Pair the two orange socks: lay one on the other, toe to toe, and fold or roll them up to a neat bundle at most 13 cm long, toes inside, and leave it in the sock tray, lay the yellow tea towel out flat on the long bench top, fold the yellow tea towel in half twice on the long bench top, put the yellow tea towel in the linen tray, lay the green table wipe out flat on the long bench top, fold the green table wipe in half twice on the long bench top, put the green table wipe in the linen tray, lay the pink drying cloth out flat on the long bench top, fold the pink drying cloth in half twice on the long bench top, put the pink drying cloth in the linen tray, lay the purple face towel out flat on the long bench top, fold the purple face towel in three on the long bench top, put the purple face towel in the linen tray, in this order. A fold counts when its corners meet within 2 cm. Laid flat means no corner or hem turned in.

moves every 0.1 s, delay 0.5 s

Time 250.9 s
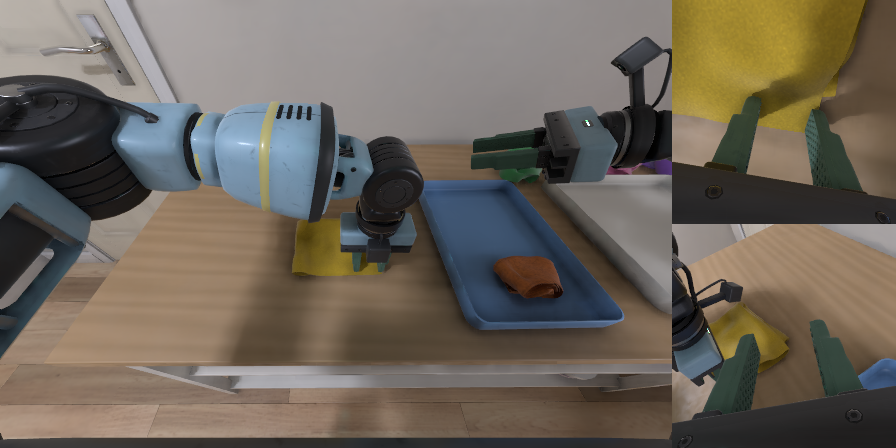C549 R555546329417538541544499590040e641547246 L517595308499600500600501500036e442526297 E500549

L499503500499500500492
L498503500
L498502500500500500494
hold
L498503500500500500495
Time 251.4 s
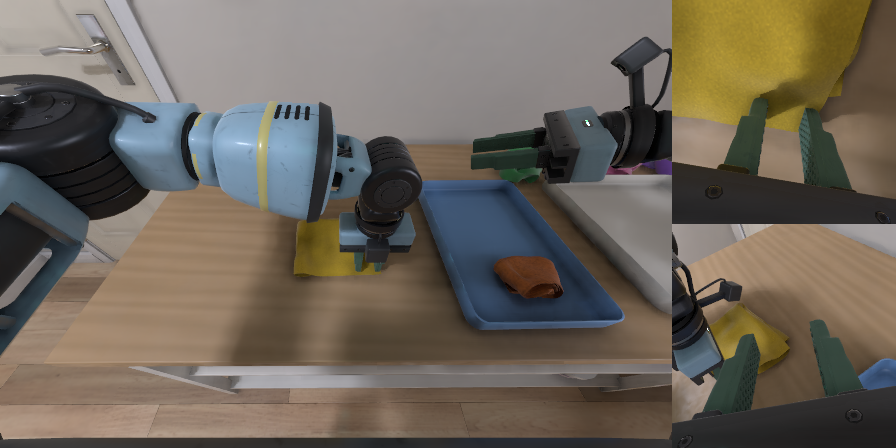C549 R555546329417538541544499590040e641547246 L517595309500600500600500500026e441526297 E500549

L497503500
L497503500499500500495
L497503500
hold
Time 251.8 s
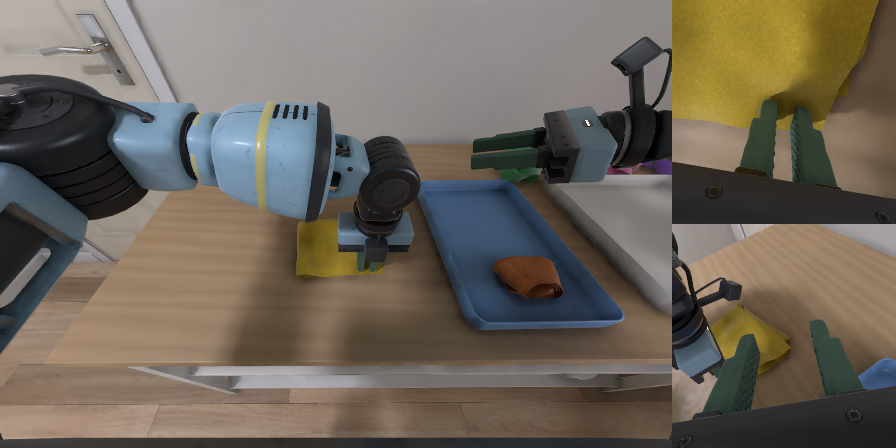C549 R555546329417538541544499590040e641547246 L516595309499600500600501500007e441526297 E500549

hold
L498503500
hold
hold
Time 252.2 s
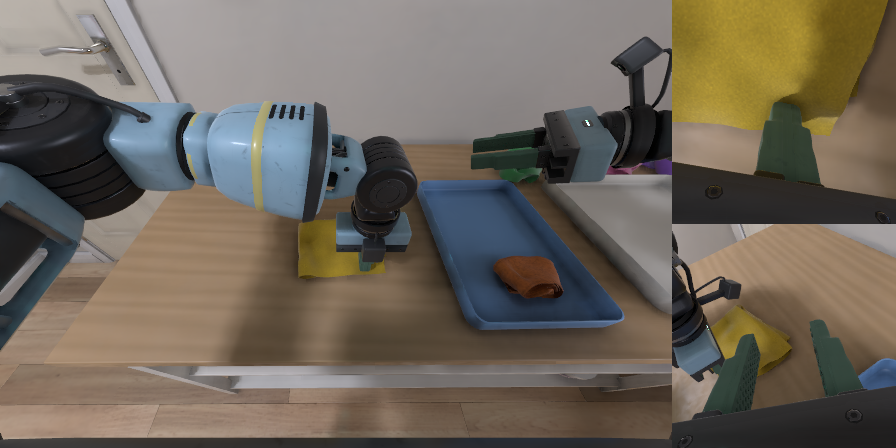C549 R555546329417538541544499590040e641547246 L515595309500600500600500501000e440526298 E500549

hold
L499499499
L500496499500500500520
L503494499500500501500
L505495499500500502534
L506497498500500502500
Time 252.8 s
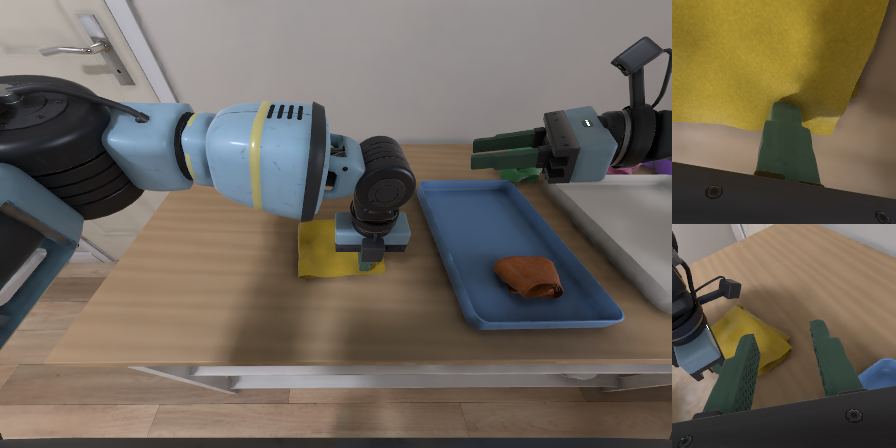C549 R555546329417538541544499590040e641547246 L515595309500600500600500500000e440526298 E500549

L505500498
L503502499
L501504500
L500506501
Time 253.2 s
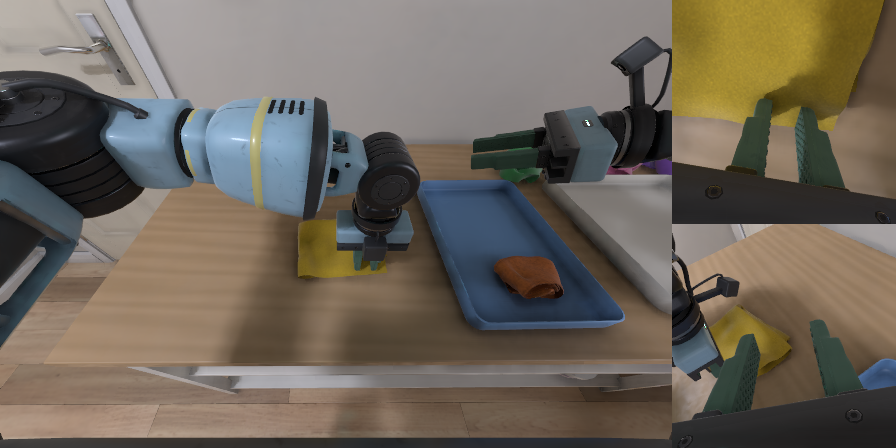C549 R555546329417538541544499590040e641547246 L517593308498600500600502500040e441525297 E500549

L499509501
L499507500
L499504500500500500494
L499504500
